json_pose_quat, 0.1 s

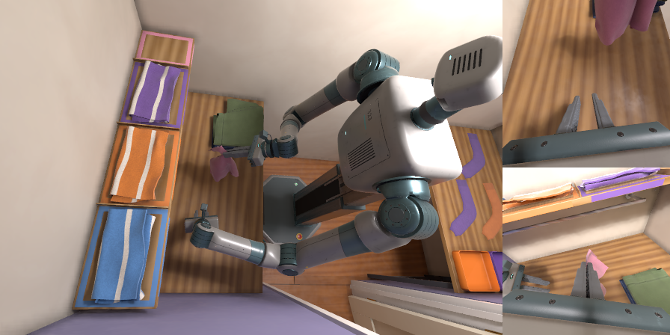R 528 -58 291, 82 -7 -56, -27 -92 -28, 3. L 618 155 85, 6 -45 -89, -99 -13 0, 29. Base. Camera 584 338 1202, -16 -35 -92, -98 -1 17
{"right": {"position": [0.528, -0.058, 0.291], "rotation": [0.061, -0.864, 0.187, -0.463], "gripper": 0.003}, "left": {"position": [0.618, 0.155, 0.085], "rotation": [0.153, 0.731, -0.641, 0.176], "gripper": 0.029}, "base": [0.000, 0.000, 0.000]}

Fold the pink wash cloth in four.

{"right": {"position": [0.505, -0.035, 0.278], "rotation": [0.043, -0.874, 0.129, -0.467], "gripper": 0.006}, "base": [0.000, 0.000, -0.001]}
